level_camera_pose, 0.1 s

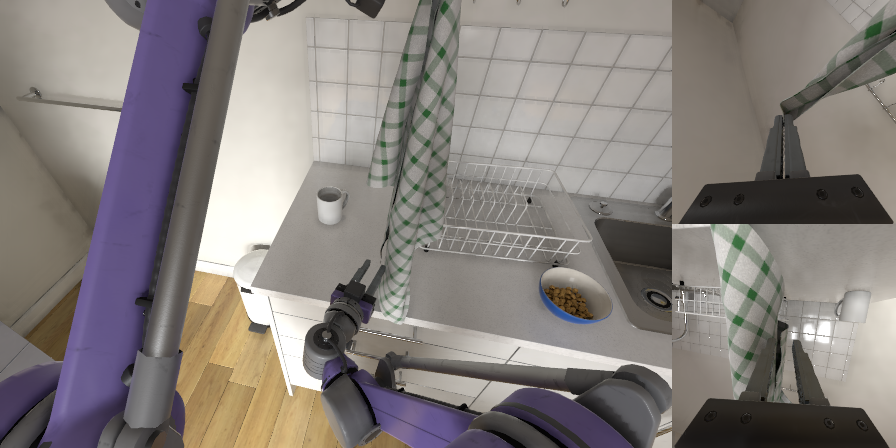R 85 571 457, 44 17 88, -89 0 45, 24. L 113 -43 491, 81 -31 49, -11 74 66, 2. Camera 707, 0 69 72, 100 0 0
R521643364544517588411500545024 L528489373581469549489574566002

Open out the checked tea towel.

R522643365 L528489373581469549489574566000
